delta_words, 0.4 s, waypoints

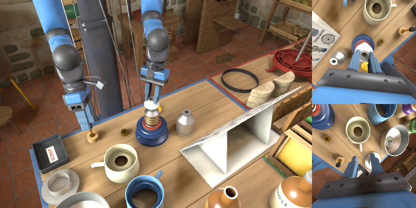R -225 554 487, 15 94 -31, 2 -31 -95, 39. L -11 567 626, -10 97 -23, -92 0 40, 27. Base. Camera 776, 0 69 72, 100 -1 0

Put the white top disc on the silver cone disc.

R right 0 L down 33 tipaway 0 close 27 B500500500
